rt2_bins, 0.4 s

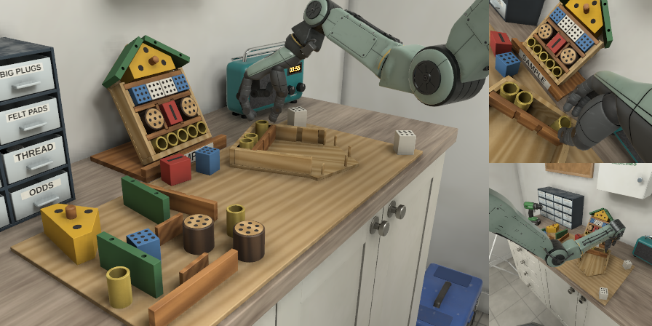R 735 -106 87, 0 4 -100, 91 41 2, 33, tips 20 30 149, 31 82 150, 8 83 150, -13 48 80. Base. Camera 4 805 469, 60 -69 -40, -76 -65 0

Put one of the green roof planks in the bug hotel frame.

0 119 187 148 127 128 162 190 128 126 128 128 128 128 128 127 128 128 128 129 128 128 128
